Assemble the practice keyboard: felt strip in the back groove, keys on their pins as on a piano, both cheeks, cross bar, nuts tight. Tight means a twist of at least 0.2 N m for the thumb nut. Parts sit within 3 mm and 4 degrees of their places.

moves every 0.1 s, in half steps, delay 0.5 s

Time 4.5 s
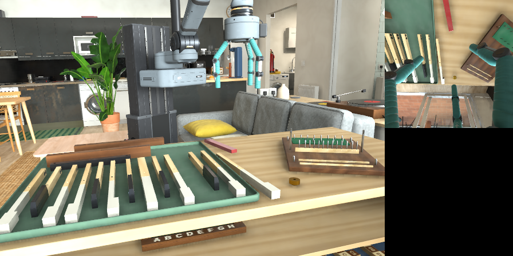C512 R539514468500600500550500587128e515422519

R559532539499466499500
R559532536499466499500
R558528532500468500500
R553526528501470499500
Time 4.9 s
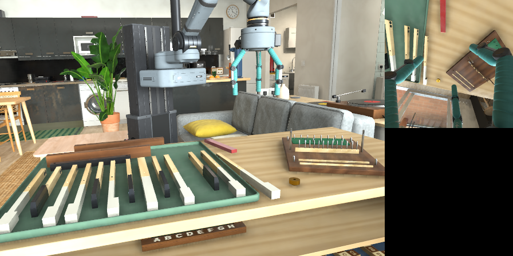C512 R554521477500600500524500597128e525425523

R549524527501474499500
R536518523499480499500
R523510516499488499500
R509504508
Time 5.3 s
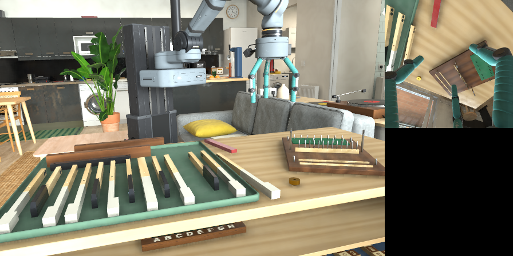C512 R566527484500600500501500600128e532427525

R501502501501498499500
hold
R500500500500500500500
hold
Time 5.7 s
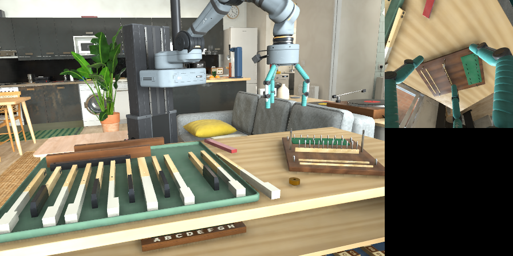C512 R576532489500600500483500598128e540431527

R500500500500502500460
R504504504500508500460
R507512510500516500460
R512516517500524500460
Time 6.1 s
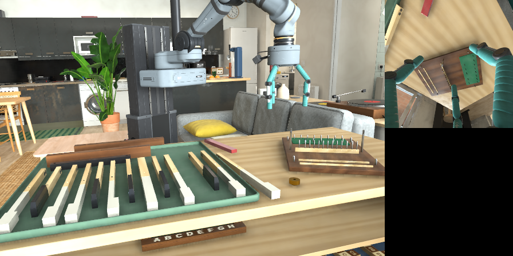C512 R576532489500600501482499598128e540431527

R512518519500530500460
R512518522500532500460
R512520522500532500460
R515520522499532501460
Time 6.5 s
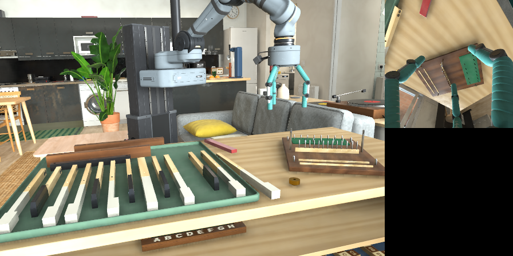C512 R577533490500600501486499599118e540431527

R515520522499532501460
R515520522500532500462
R513520521500532500500
R512520522500532500500
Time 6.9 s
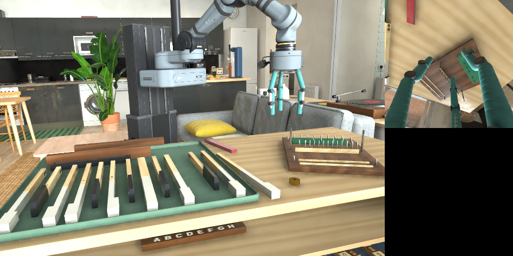C512 R579537494500600501509499600083e543432529

R512520522500532500500
R513518521500532500500
R512520519499532499500
R511520518499528499500
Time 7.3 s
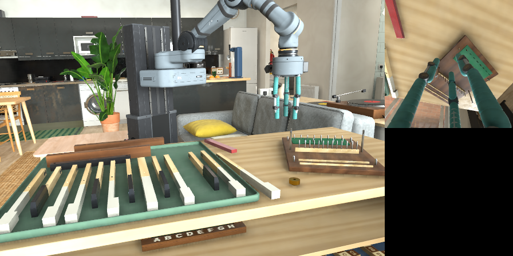C512 R583542500500600500536500593042e548434532

R509516517500524500500
R508512512500520500500
R506508508500514500500
hold
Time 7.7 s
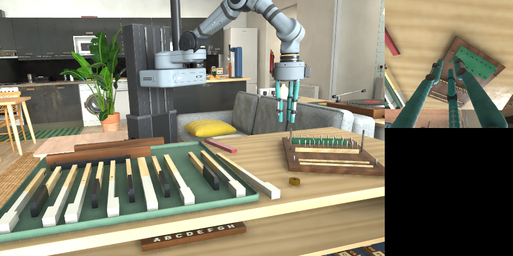C512 R585546504500600500555500583031e550436534

hold
R500500500500500500500
hold
R500502500500500500489
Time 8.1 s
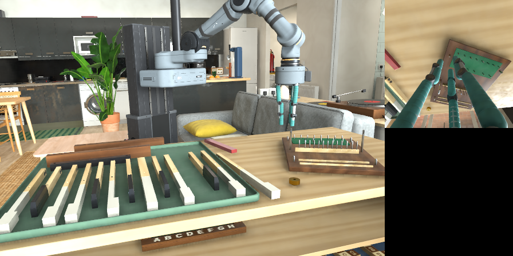C512 R587549507500600500570500572031e553437536

R500512500
R500522503
R500532503
R499538501
R499540501
R501536501
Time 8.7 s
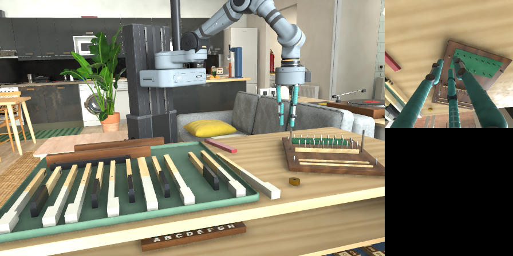C512 R587549507500600500570500571031e553438536

R501528501
R501520501
hold
hold
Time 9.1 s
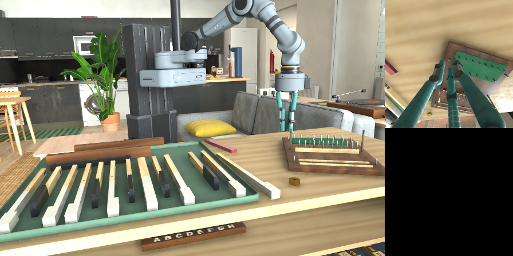C512 R587557508499600500570500571020e555443535

hold
hold
R500500500500500500479
hold
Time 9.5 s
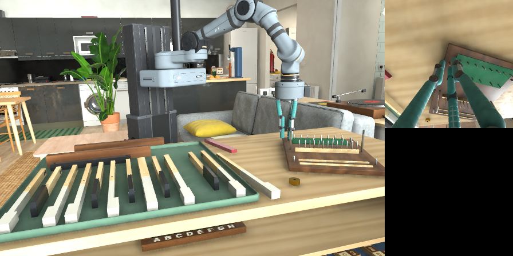C512 R587562508499600500570500571020e556446534

hold
hold
hold
hold
hold
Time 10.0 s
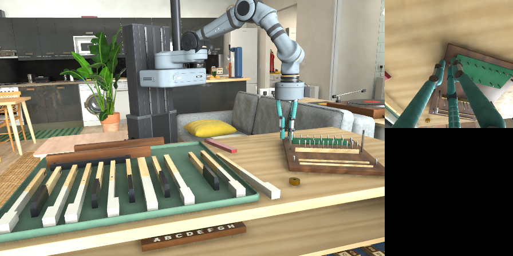C512 R588563508500600500570500571019e557446534

R499500501
hold
hold
hold
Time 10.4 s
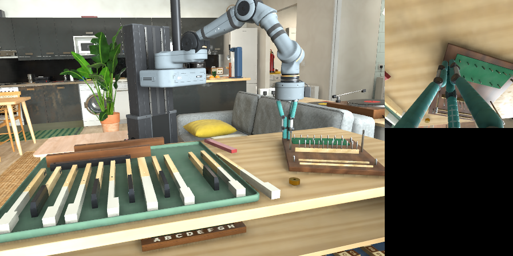C512 R588563508500600500570500571005e557446534

R496500502
R494500503
R493502504
hold
R492502506
hold
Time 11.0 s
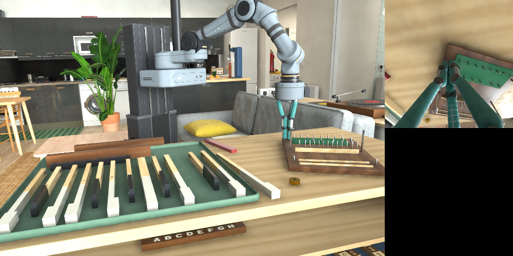C512 R588563508500600500570500571005e557446534

hold
R490502507
hold
R489502509
R488502510
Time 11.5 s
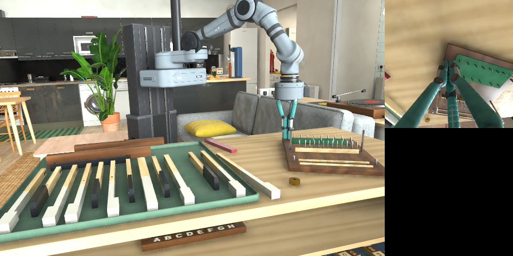C512 R588563508501600499570500571005e556445534

R486502512
R488502510
hold
R490500507
hold
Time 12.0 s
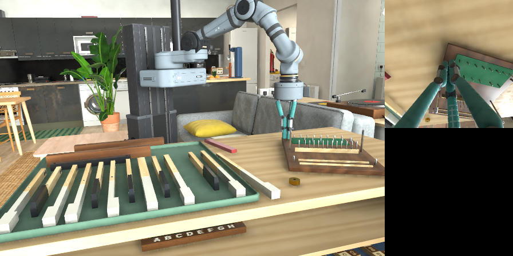C512 R587563508501600499570500571005e556445535

R493500507
hold
hold
R488502510
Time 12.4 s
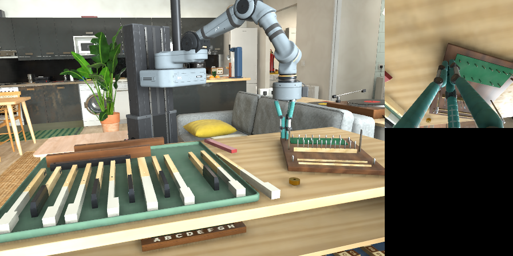C512 R586563509500600499570500571005e556444535

R481502518501498501500
R473502524501496501500
R468502528503496503500
R467502529504496504500
R467502527503496503500
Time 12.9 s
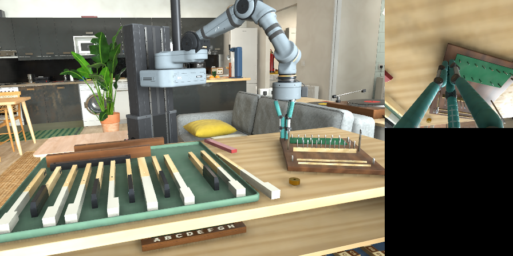C512 R586563509500600499570500571005e556444535

R467502527503496503500
R466500528503494503500
R467500529
R467498529503496503500
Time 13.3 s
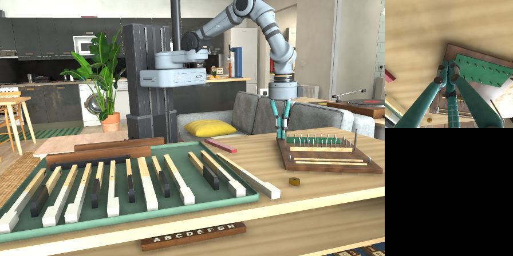C512 R583563511501600499568500573005e555441536

R464500530504494504500
R466500525
R467500524503496503500
R470500524
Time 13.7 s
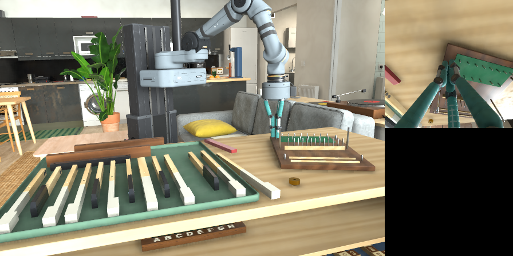C512 R577563516502600498565500576005e553437537

R475500521502498504500
R481502518
hold
hold
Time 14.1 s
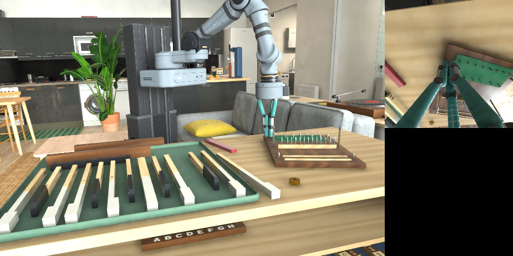C512 R572563519501600499563500578005e552435537

hold
R492500509
hold
Re496504504
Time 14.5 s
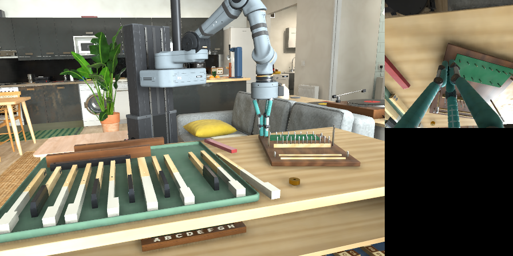C512 R569563522501600498561501579005e551434538

Re493504507
Re490506510
Re488508510
R496498504e486508512
Re485510513
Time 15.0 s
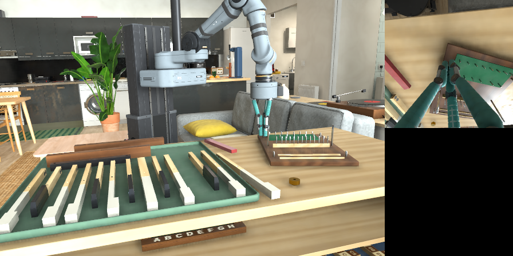C512 R569563522501600499561501579005e551434538

Re484512515
Re481514515
Re481514515
R497500503e482514513
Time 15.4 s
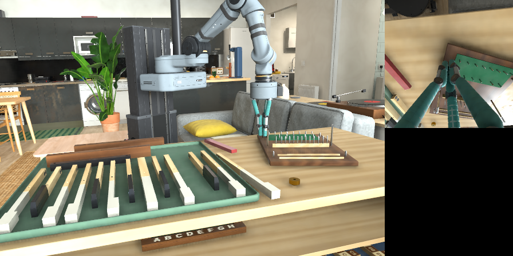C512 R568563523500600499561501579005e549436541

Re485514513
Re486514512
Re488512510
Re490510507
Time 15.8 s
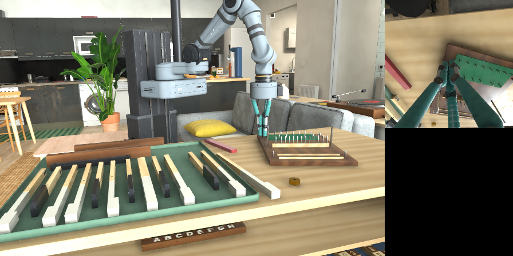C512 R568563523500600499561501579005e546438543

R497502503
hold
hold
hold
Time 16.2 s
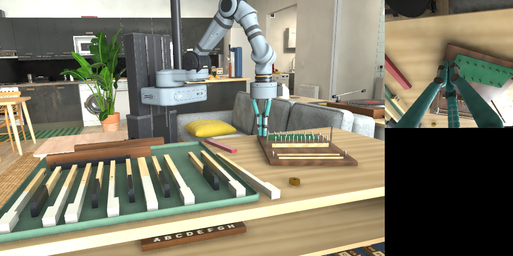C512 R568563523500600499561501579005e542441547

R492500506501498501500
R486500509501496501500
R476500514501496501500
R467500518501496501500
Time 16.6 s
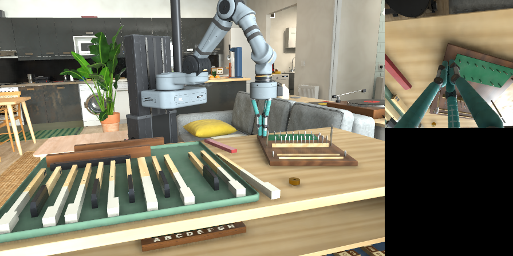C512 R568563523500600499561501579005e541442547

R464498521503494503500
R465498522503494503500
R465500522503496503500
R465500520501496501500
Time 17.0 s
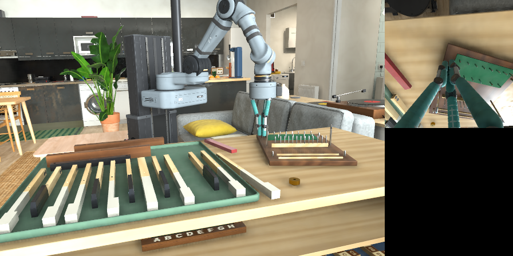C512 R567563523501600499560501580005e540441548

R461502521503494503500
R460502520504494504500
R463502520503496503500
R463502520503496503500
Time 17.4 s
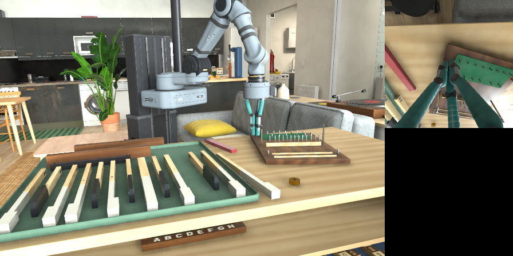C512 R561563526501600498556501583005e537439549

R463502520503496506500
R468502520503496503500
R474502517503496503500
R478502512
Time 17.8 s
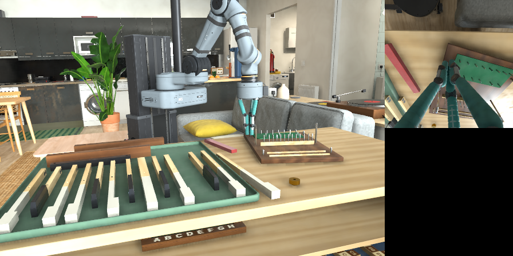C512 R556563529502600499553500585005e535437549

R482502511
hold
hold
hold
